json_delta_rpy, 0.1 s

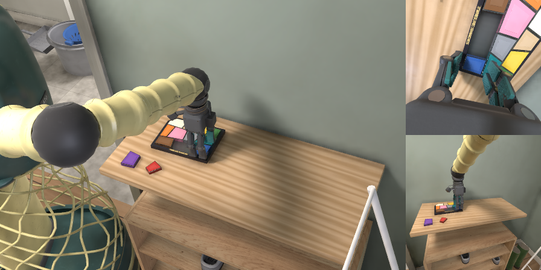R 659 -58 43, 0 0 -100, 29 96 0, 56. Base. Camera 840 -1040 1076, -12 70 -71, 99 8 -10

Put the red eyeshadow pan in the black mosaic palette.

{"arm": {"position": {"x": -14.2, "y": -5.4, "z": 8.7}, "rotation": {"roll": 0.0, "pitch": 0.1, "yaw": -3.2}}}
